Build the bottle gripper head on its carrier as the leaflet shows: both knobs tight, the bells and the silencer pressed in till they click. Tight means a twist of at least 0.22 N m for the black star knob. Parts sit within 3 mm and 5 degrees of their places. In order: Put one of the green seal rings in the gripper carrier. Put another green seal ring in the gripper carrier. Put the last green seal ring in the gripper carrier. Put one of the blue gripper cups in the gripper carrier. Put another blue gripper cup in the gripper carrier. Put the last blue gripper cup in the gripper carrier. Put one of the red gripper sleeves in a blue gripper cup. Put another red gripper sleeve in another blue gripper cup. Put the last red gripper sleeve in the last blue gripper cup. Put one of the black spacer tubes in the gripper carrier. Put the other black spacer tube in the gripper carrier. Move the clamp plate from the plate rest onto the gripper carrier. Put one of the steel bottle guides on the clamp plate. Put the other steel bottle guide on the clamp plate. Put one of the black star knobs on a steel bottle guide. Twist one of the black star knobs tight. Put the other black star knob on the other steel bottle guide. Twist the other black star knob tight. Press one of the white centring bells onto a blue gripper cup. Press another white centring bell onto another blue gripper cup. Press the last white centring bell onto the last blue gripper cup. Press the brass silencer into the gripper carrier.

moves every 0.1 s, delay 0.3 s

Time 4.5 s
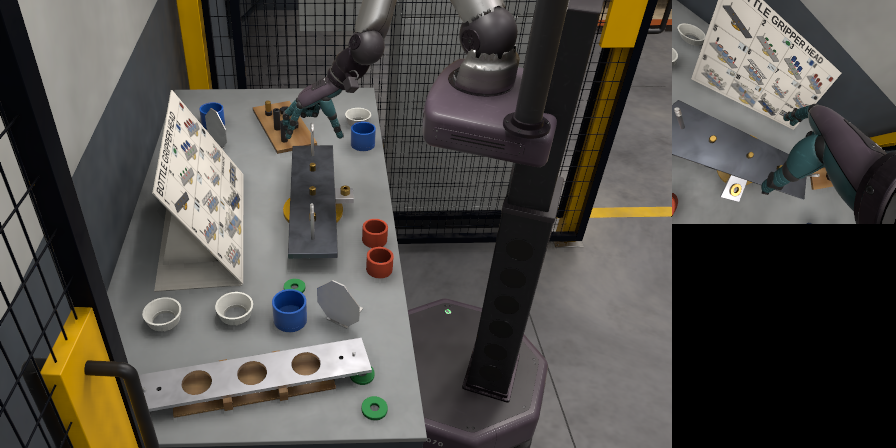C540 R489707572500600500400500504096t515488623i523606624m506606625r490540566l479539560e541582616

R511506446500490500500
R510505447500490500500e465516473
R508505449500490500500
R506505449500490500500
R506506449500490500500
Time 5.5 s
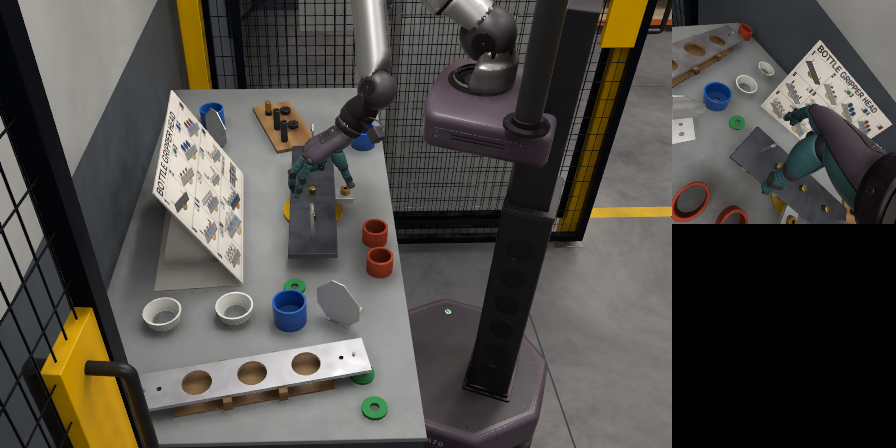C540 R495713527501600500403501476096t515488623i523606624m506606625r490540566l479539560e512595594

R505503473500495500500
R503501485
R502500494
hold
hold
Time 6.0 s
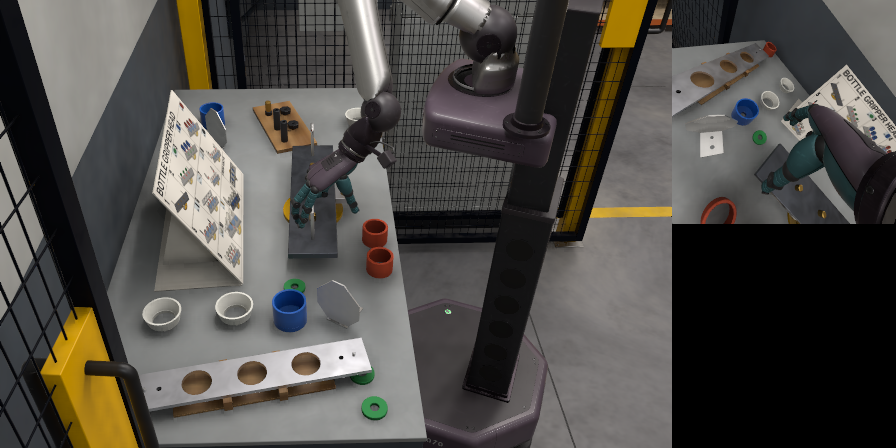C540 R497716509501600500406501466096t515488623i523606624m506606625r490540566l479539560e505601581

R503500494
R505502487500498500500
R507504475500497500500
R508505467500495500500
R510507457500494500500e490517466
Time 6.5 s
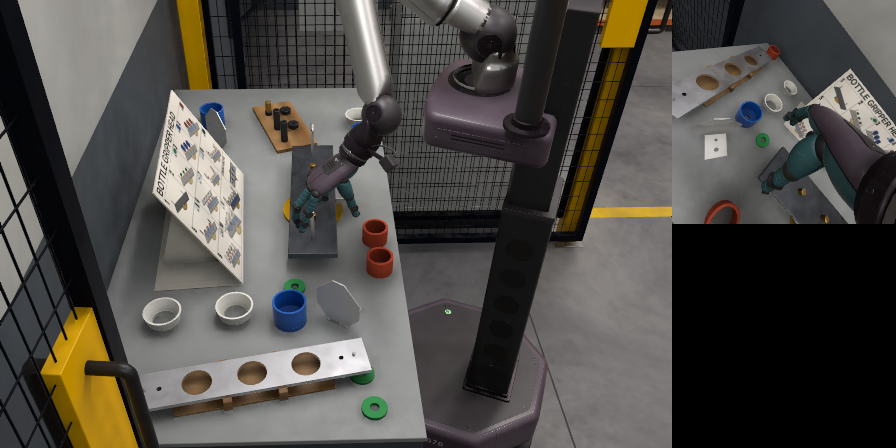C540 R497716507500600500407500464096t515488623i523606624m506606625r490540566l479539560e504602579

R511508451500493500500
R511508447499493500500
R511508447499493501500
R512509447499493501500
R513511447500493500500e499522457
